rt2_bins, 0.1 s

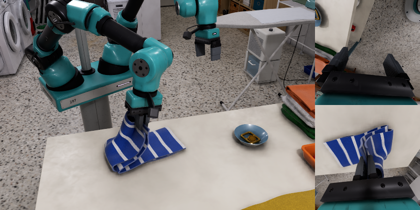R 773 -153 1005, -3 -16 -99, -17 -97 16, 6. L 623 262 1067, 19 -3 -98, -97 17 -19, 92. Camera 1377 -511 1513, -69 48 -54, 58 81 -2

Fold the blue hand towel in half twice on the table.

0 130 139 122 125 130 128 236 128 128 128 128 128 128 5
